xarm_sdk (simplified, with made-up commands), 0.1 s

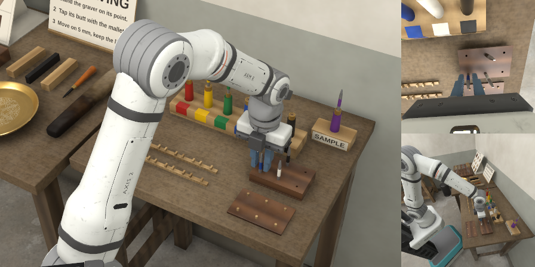R 380 -380 55, 0 0 -100, -59 -80 0, 19. Base. Camera -566 -135 1039, 73 -8 -68, -12 -99 -1
arm.set_servo_cartesian([380.3, -379.6, 54.5, -179.9, 0.1, -36.4])
arm.set_gripper_position(150)
base.move(0.0, 0.0, 0.0)

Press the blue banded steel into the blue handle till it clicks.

arm.set_servo_cartesian([380.3, -379.6, 54.3, -179.9, 0.1, -36.7])
arm.set_gripper_position(3)
